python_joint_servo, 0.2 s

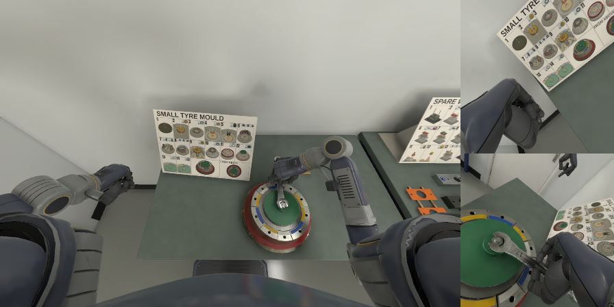R joints 74 30 -73 102 70 -100 -71, 363 -186 123, -3 4 -100, 2 100 4, 4, tips 18 32 106, 18 59 109, 6 44 70, -10 41 62, -21 40 57. L joints 107 99 -122 126 62 -22 23, 327 347 174, 0 -1 -100, -99 17 0, 0, tips 21 -44 81, 17 -46 124, 6 -44 74, -10 -40 66, -22 -39 60. Torso joints 706. Base. Head 0 56. Camera 104 1 705, 56 0 -83, 0 -100 0
right.servo_j([1.283, 0.529, -1.272, 1.772, 1.226, -1.743, -1.231])
right.gripper.move(0.004)
right.move_thumb(0.018, 0.032, 0.106)
right.move_index(0.018, 0.059, 0.109)
right.move_middle(0.006, 0.044, 0.070)
right.move_ring(-0.010, 0.041, 0.062)
right.move_little(-0.021, 0.040, 0.057)
left.servo_j([1.861, 1.735, -2.137, 2.195, 1.087, -0.389, 0.398])
left.gripper.move(0.000)
left.move_thumb(0.021, -0.044, 0.081)
left.move_index(0.017, -0.046, 0.124)
left.move_middle(0.006, -0.044, 0.074)
left.move_ring(-0.010, -0.040, 0.066)
left.move_little(-0.022, -0.039, 0.060)
torso.move(0.706)
base.move(0.000, 0.000, 0.000)
head.move(0.002, 0.972)

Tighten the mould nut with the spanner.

right.servo_j([1.398, 0.478, -1.293, 1.819, 1.173, -1.726, -1.170])
right.gripper.move(0.000)
right.move_thumb(0.018, 0.034, 0.105)
right.move_index(0.019, 0.054, 0.106)
right.move_middle(0.006, 0.043, 0.069)
right.move_little(-0.021, 0.040, 0.056)
left.move_index(0.017, -0.047, 0.124)
left.move_middle(0.006, -0.043, 0.075)
left.move_ring(-0.010, -0.040, 0.067)
